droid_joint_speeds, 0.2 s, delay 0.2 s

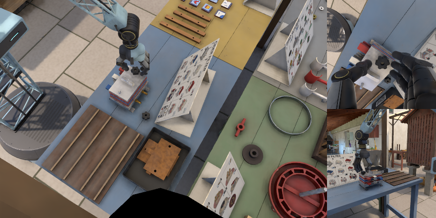R joints -28 43 -2 96 1 41 -3, 693 315 152, 0 0 -100, 88 48 0, 52, tips 0 -39 176, 30 36 178, 0 37 178, -30 36 178. Torso joints 580. Base. Camera 1105 -264 1222, -16 38 -91, 89 45 3

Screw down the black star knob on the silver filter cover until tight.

[0.27, 0.03, 0.40, 0.01, -0.47, -0.01, -1.55, 0.66, 0.000, 0.000, 0.000, 0.000, 0.000, 0.000, 0.000, 0.000, 0.000, 0.000, 0.000, 0.000, 0.004, 0.000, 0.000, 0.00]
